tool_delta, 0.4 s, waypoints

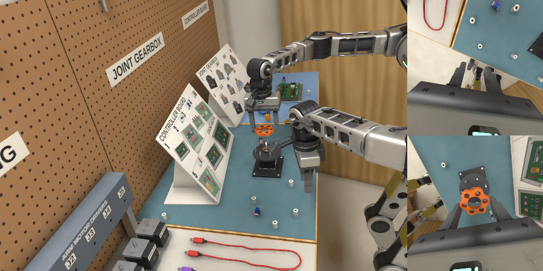R 110 562 956, 0 100 0, -95 0 30, 65. L 178 596 688, 0 100 0, 8 0 100, 42. Base. Camera 728, -9 50 86, 98 18 0

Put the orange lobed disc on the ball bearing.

R500500525500500500490 L500499500 B500500500
